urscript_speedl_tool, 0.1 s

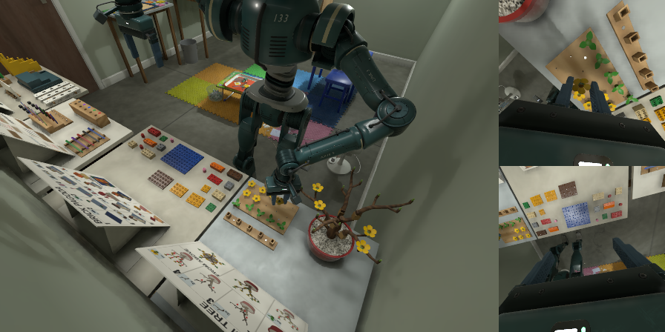R -332 325 741, 0 100 0, -83 0 56, 110. L 112 693 431, 0 100 0, -99 0 -11, 31. Base. Camera 779, 0 76 65, 100 -1 0

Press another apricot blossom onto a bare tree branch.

speedl(in_tool([0.000, 0.000, 0.000, 0.00, 0.00, 0.00]), a=5) # right
rq_move(0) # right
speedl(in_tool([-0.016, -0.072, -0.248, -0.02, 0.07, -0.41]), a=5) # left
rq_move(192) # left
set_base([0.000, 0.000, 0.00])
